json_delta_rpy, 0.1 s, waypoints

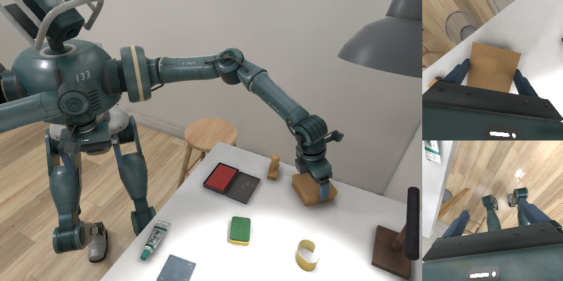R 346 64 130, 0 0 -100, 0 -100 0, 110. L 493 652 41, 2 28 -96, 100 -4 1, 92. Camera 992 193 679, -75 22 -62, 28 96 0

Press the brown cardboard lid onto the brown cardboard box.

{"right": {"position": {"x": -0.3, "y": -0.1, "z": -0.3}}, "left": {"position": {"x": 0.0, "y": 0.2, "z": -7.7}, "rotation": {"roll": 0.2, "pitch": 0.5, "yaw": -0.6}, "grip": 0.79}}
